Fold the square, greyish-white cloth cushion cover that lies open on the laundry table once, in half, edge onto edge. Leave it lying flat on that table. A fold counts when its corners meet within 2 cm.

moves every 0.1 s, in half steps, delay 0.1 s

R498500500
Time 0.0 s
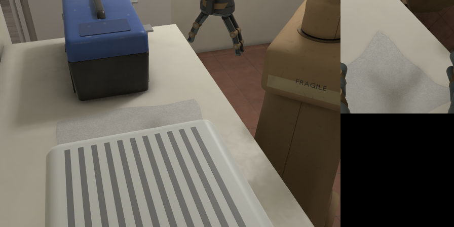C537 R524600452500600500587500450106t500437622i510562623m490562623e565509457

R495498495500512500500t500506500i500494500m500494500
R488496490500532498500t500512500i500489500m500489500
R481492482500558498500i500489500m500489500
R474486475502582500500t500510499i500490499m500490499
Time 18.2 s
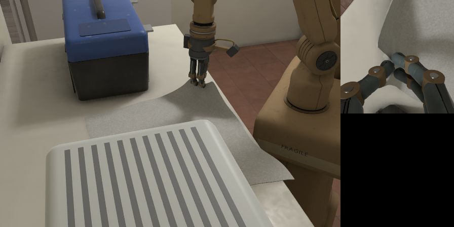C537 R514621444498600498457497410000t500489623i510501624m490502623e566560455

R451452438497512507500
R449458435494514511500
R445468437489518514500
R440480438486522518500
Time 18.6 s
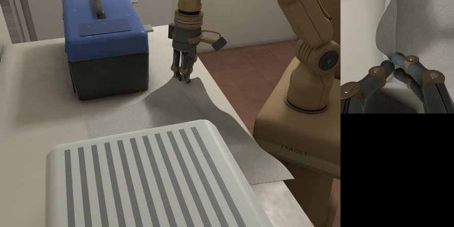C537 R503610430492600495448492415000t500489623i510501624m490502623e556567448

R439496444484524519500
R441506454484526521500
R446512463484530521500
R448516472483530517500
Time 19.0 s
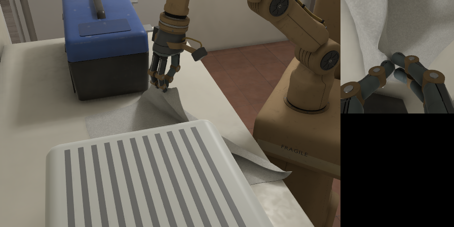C537 R491610419476596488435475428000t500489623i510501624m490502623e551573444

R451518481483532513500
R453520489484534511500
R458524496484534507500
R461524503485534505500
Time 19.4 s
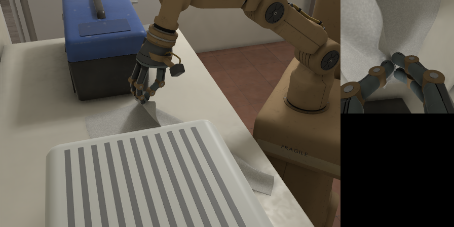C537 R482614415466593485424463447000t500490623i510501624m490502623e549576443

R462526509485534503500
R465526514485534503500
R466526516485534503500
R468526518486534501500
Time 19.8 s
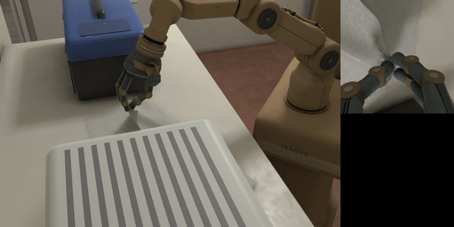C537 R473620418459590484413456476000t500490623i510501624m490502623e545580444

R467524522486532501500
R469524525486532501500
R469526527486534501500
R470526527486534501500
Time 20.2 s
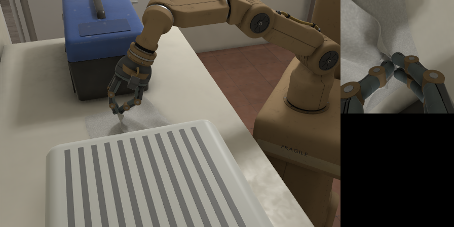C537 R466626423454588485411454504000t500490623i510501624m490502623e542584446

R470524529485534503500
R472524529487532504500
R477520526489528502500
R482514521492522500500
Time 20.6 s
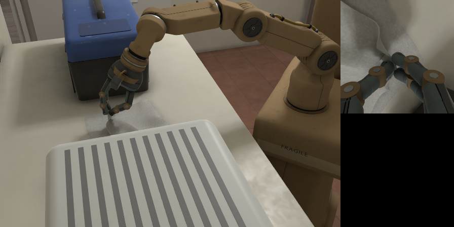C537 R460632429450586488416455531000t500490623i510501624m490502623e540587449

R490508512496512501500
hold
R498500500
hold
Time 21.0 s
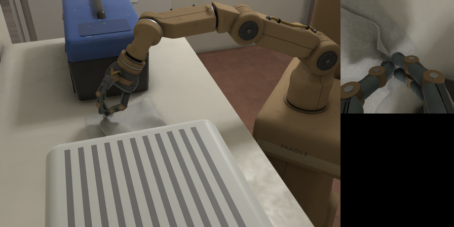C537 R458633432448585489419456539000t500490623i510501624m490502623e539588449

hold
hold
R495504505498502502500
R492508511497506504500
R490508512497506504500
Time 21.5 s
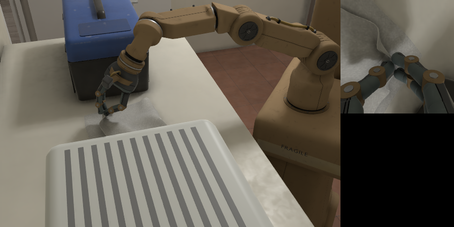C537 R457634433447584489420455540000t500490623i510501624m490502623e539588450

R490506510497506504500
R493504507
hold
hold
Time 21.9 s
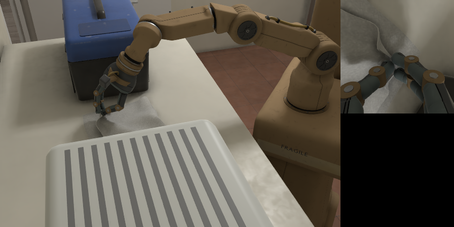C537 R455635434445583490422454544000t500490623i510501624m490502623e539588450

hold
hold
R510486500
R520468502
R528454503
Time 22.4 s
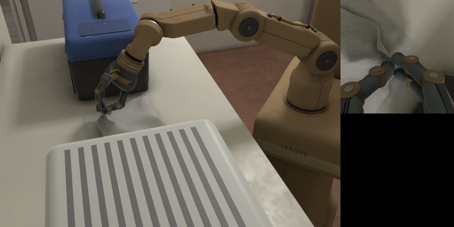C537 R457631435445583490423454544000t500490623i510501624m490502623e541584451

R532448504
R530452504
R524464502
R512480500
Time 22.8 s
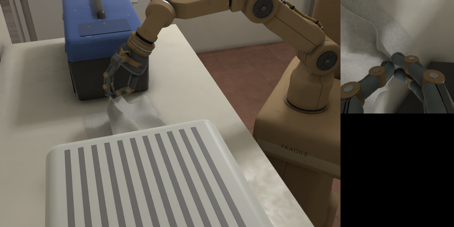C537 R464621436445583490423454544000t500490623i510501624m490502623e547574452

hold
hold
hold
hold
R491506502
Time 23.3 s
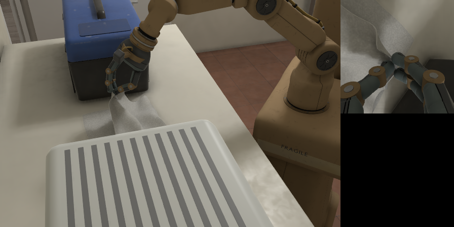C537 R464620436445583490422454544000t500490623i510501624m490502623e548574452

R481512505
R473520505
R466522506
R469518504
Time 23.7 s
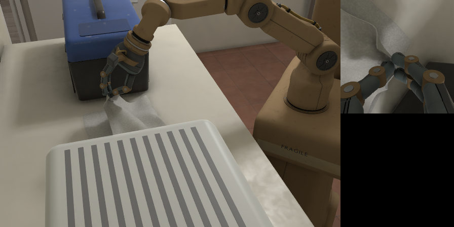C537 R459624437446583490422455544000t500490623i510501624m490502623e542582452

R477514502
R487508502
hold
hold
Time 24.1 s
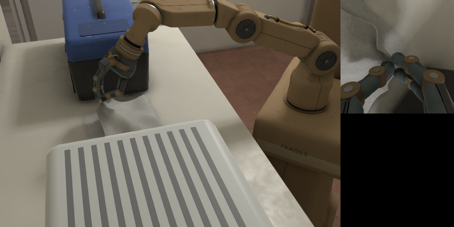C537 R456626437445583490422455544000t500490623i510501624m490502623e539588452

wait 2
R500500500
R499498506
R498494510
R496496509
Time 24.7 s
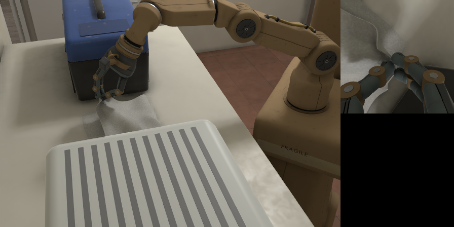C537 R456625438445583490422455544000t500490623i510501624m490502623e539588452

R496500509
R495508503
R495514495
R492526488
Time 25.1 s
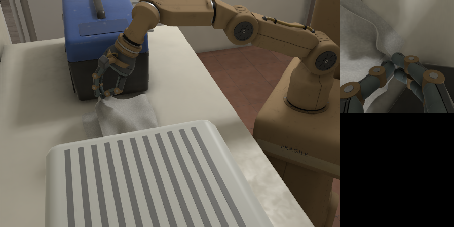C537 R455627439445583490422454544000t500490623i510501624m490502623e538590453

R493536482
R495536483
R498530487
R500518492
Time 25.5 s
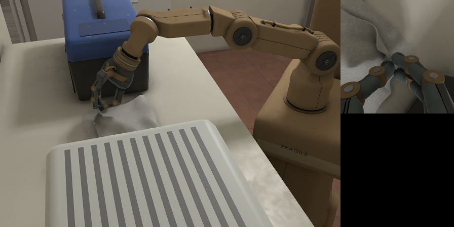C537 R454634436445583490422454544000t500490623i510501624m490502623e537592451

hold
hold
hold
R509490498
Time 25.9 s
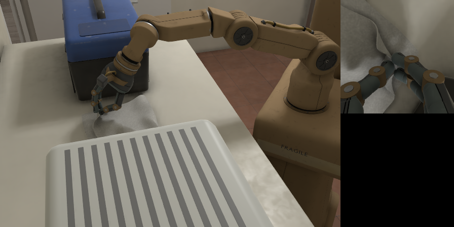C537 R454635436445583490422454544000t500490623i510501624m490502623e537592451

R517480495
R523474494
R526474493
R520488494
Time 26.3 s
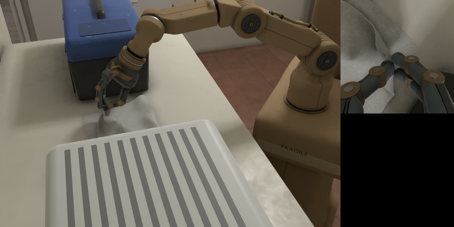C537 R458631435445583490423454544000t500490623i510501624m490502623e541584451

R507506495
R494518497
R486524497
R486522497
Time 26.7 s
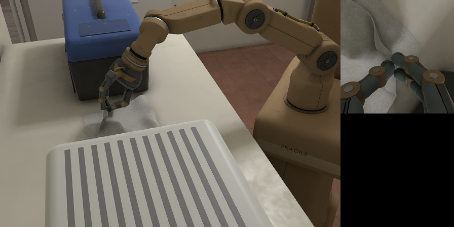C537 R458633434445583490422454544000t500490623i510501624m490502623e541583450

R490518498
R494508499
R496502499
hold
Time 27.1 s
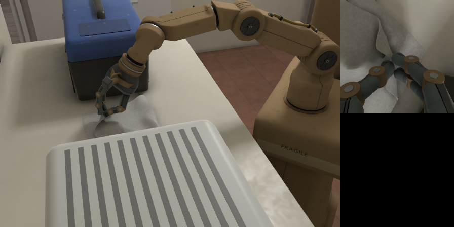C537 R457635434445583490422454544000t500490623i510501624m490502623e540586450

hold
R493504505499500504500
R486508510499500506500
R484508507501500504500
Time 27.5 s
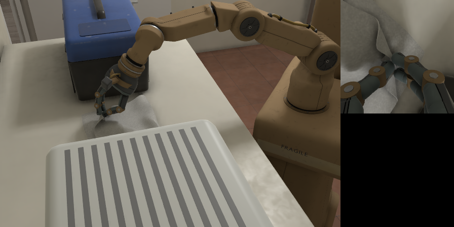C537 R455636435444582489423453544000t500490623i510501624m490502623e540586451

R489504506t500510496i500492496
R493502503500500502500t500506497i500498497m500499499
Rt500498499i500509499m500509500
Rt500492499i500516499m500515500
